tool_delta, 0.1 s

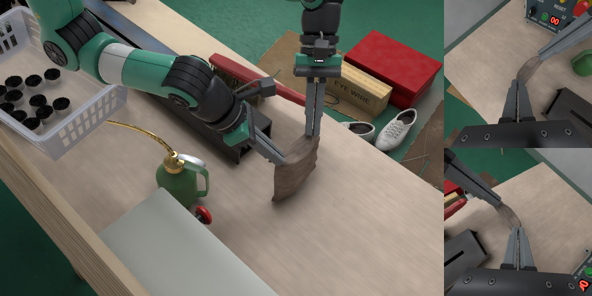R 93 720 547, 60 80 3, 5 0 -100, 2. L 164 720 612, -3 80 -60, -100 0 4, 2. Base. Camera 852, -1 79 62, 100 1 0

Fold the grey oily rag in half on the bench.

R500500500500500500502 L500500500500500500501 B500500500
